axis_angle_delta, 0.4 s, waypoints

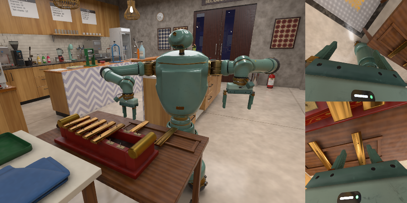R 442 -298 136, 1 -1 -100, -34 -94 0, 62. L 467 299 242, -1 -1 -100, 0 -100 1, 110. Base. Camera 1352 42 555, -93 -20 -32, -20 98 -3

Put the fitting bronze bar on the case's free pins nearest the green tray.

right position: -8.0 2.2 -7.7; rotation: 0.35 0.65 -0.67 0.8
left position: 0.0 0.0 0.0; rotation: 0.73 -0.68 -0.03 0.1
base: 0.0 0.0 0.0
